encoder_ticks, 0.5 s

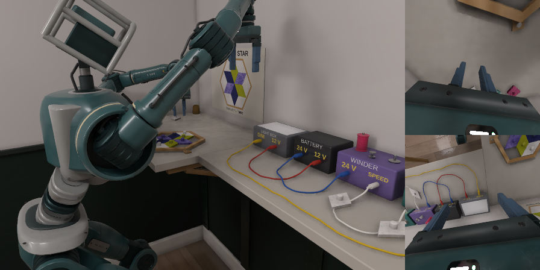R joints 134 12 -103 49 -54 115 -139, 488 -110 298, 0 0 -100, 0 100 0, 110. L joints 110 60 -94 102 -86 103 -79, 457 333 73, 8 13 -99, -87 49 -1, 32. Torso joints 244. Base. Camera -94 -894 373, 46 84 -29, 87 -49 -3
3570,2179,877,2607,1431,3356,464,110,3297,2736,983,3206,1067,3217,1151,32,244,0,0,2048

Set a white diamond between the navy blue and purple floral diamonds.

3569,2179,877,2607,1431,3356,464,110,3265,2766,988,2991,1045,3210,930,32,244,0,0,2048
